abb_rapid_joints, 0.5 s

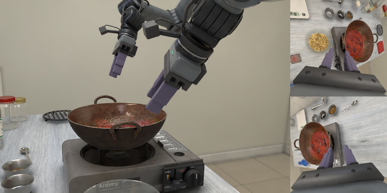R joints 3 52 -12 123 -70 -32 -66, 419 -256 279, 39 32 -86, 4 -94 -33, 36. L joints 21 57 -38 118 -55 -21 -79, 440 183 274, 34 -48 -81, -35 -86 37, 36. Torso joints 611. Base. Camera 652 735 403, -32 -93 -20, -95 32 1
T_ROB_R: MoveAbsJ [2.5,52.5,-11.6,122.7,-70.2,-31.7,-66.1], vmax, fine, tool0;
T_ROB_R: g_MoveTo 35.9;
T_ROB_L: MoveAbsJ [20.8,56.7,-37.9,117.8,-55.2,-21.5,-79.2], vmax, fine, tool0;
T_ROB_L: g_MoveTo 35.6;
Set_torso [610.6];
Set_base [0.0,0.0,0.0];

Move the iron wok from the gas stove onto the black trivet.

T_ROB_R: MoveAbsJ [7.2,44.9,-16.5,112.5,-68.4,-27.2,-69.9], vmax, fine, tool0;
T_ROB_L: MoveAbsJ [22.7,47.6,-40.2,111.7,-57.2,-27.2,-65.3], vmax, fine, tool0;
